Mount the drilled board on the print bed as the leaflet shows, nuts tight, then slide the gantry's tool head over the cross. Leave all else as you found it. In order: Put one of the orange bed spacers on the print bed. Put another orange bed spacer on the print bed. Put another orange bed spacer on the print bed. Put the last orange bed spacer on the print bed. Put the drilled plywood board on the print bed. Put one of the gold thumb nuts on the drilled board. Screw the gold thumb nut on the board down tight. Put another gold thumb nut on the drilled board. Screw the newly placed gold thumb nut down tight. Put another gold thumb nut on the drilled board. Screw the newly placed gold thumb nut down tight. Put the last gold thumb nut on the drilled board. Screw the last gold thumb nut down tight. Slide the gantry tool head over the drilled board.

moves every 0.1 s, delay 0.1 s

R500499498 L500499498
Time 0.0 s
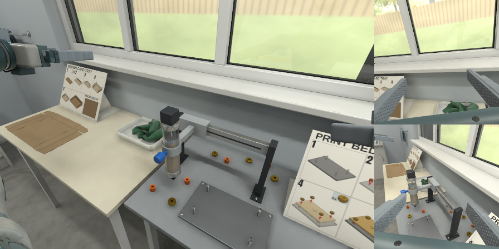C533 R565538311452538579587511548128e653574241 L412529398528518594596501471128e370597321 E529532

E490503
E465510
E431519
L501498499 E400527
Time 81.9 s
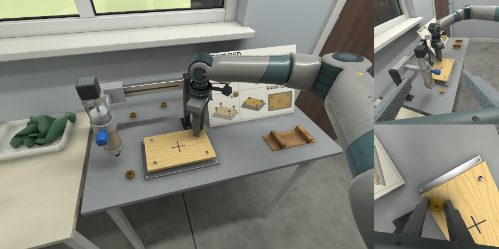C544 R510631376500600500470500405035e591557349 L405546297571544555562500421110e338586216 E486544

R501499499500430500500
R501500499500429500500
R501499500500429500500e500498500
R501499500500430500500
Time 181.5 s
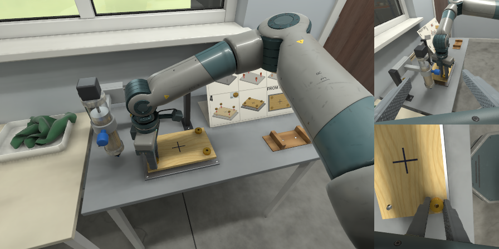C544 R472632339500600500498500400027e552538354 L406547297571544555562500421110e339587216 E486544

R501499500500512500500e500497500
R501499500500533501500
R501499500500552501500
R501499500500563501500e498495499
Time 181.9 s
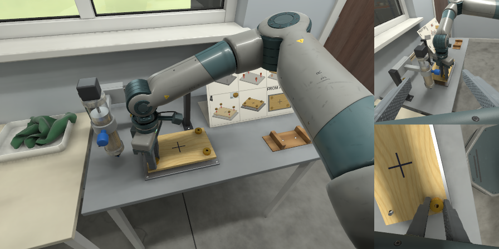C544 R472632339500600500478500403027e552538354 L406547297571544555562500421110e339587216 E486544

R501499500500566500500
R501499499500567500500
R501499499500567501500
R501499499500567501500e498495499
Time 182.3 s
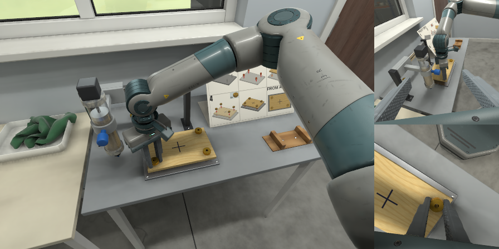C544 R472632339500600501416500446027e551536353 L406547297571544555562500421110e339587216 E486544

R501499499500567501500
R501499499500567501500
R501499499500567501500e498495499
R500499499500567501500
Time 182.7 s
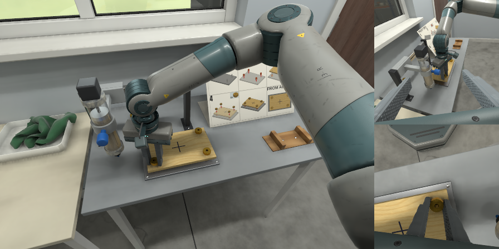C544 R472632339500600501402500521027e551534353 L406547297571544555562500421110e339587216 E486544

R500499499500567501500
R500499499500567501500e498495499
R500499499500567501500
R500499499500567501500
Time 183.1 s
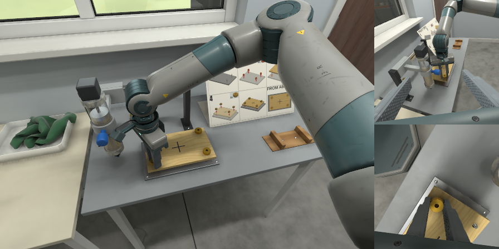C544 R472632339501600500446500584027e550532353 L405547297571544555562500421110e339587216 E486544

R500498500500555501500e499496499
R499498500500534501500
hold
R499498500501504501500
